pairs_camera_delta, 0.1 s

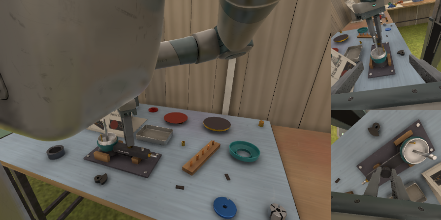R -125 102 601, 4 91 42, -41 -37 83, 26. L -342 49 633, 85 50 -16, -39 40 -83, 128. Base. Camera 431, -2 -91 -42

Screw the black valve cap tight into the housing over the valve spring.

R: position x=+0 y=+0 z=+0 rotation rx=+0.3 ry=+16.8 rz=+7.7 grip=-4 | L: position x=+0 y=+0 z=+0 | base forward=+0 left=+0 turn_left=+0.0
